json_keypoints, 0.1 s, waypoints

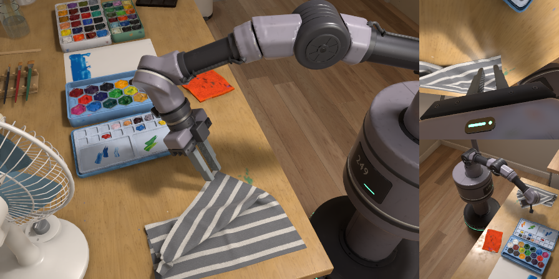R 558 -67 793, -35 34 -87, -70 -72 0, 24. Camera 703 443 1480, -18 -65 -74, -96 27 0
{"arm": {"points": [599.9, -107.9, 897.9, 573.6, -51.0, 793.3, 542.9, -82.7, 793.0]}}

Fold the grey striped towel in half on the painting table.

{"arm": {"points": [593.8, -114.4, 885.8, 567.2, -57.8, 781.0, 536.8, -89.8, 780.8]}}
